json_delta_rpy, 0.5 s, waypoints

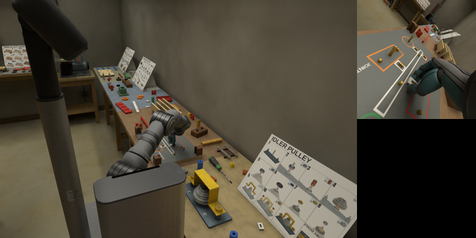R 531 -363 37, 3 3 -100, 100 1 3, 13, tips 12 24 104, 17 49 105, 4 50 105. Base. Camera -594 107 765, 83 -37 -42, -40 -91 2

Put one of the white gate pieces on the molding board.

{"arm": {"position": {"x": 0.0, "y": -0.1, "z": 0.0}, "grip": 0.24, "thumb": {"thumb_x": -0.1, "thumb_y": -3.5, "thumb_z": 0.2}, "index": {"index_x": 0.2, "index_y": 3.6, "index_z": 0.1}, "middle": {"middle_x": 0.0, "middle_y": 3.4, "middle_z": 0.0}}, "base": {"forward": -0.1, "left": 0.0, "turn_left": 0.0}}
